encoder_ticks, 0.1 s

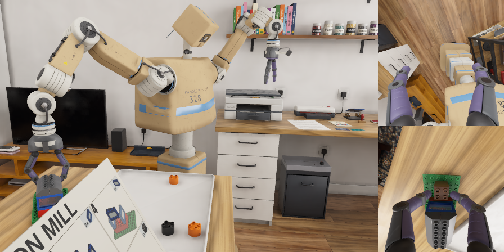R joints 36 135 -99 95 -32 32 10, -50 -689 53, -1 0 -100, 59 81 0, 38, tips 0 -28 146, 0 27 146. L joints 156 20 -121 96 -84 57 -118, 343 221 306, 0 0 -100, 0 -100 0, 126, tips 0 75 146, 0 -74 147. Torso joints 429. Base. Camera 731 -1225 437, -48 84 -24, 87 50 1
2453,3589,918,3129,1683,2414,2163,38,0,-28,146,0,27,146,3820,2273,675,3140,1093,2698,711,126,0,75,146,0,-74,147,429,0,0,2048

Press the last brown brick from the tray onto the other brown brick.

2420,3637,975,3176,1660,2431,2185,48,0,-32,146,0,32,146,3820,2274,675,3141,1094,2698,710,126,0,75,146,0,-74,147,429,0,0,2048
